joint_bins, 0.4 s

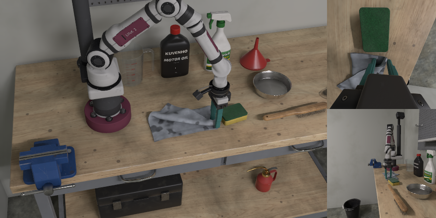R joints 19 42 106 -10 37 -33, 373 -131 27, 0 0 -100, 9 -100 0, 32. Camera -44 -1148 1118, 16 71 -69, 98 -22 0

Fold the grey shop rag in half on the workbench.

127 118 131 126 136 127 103
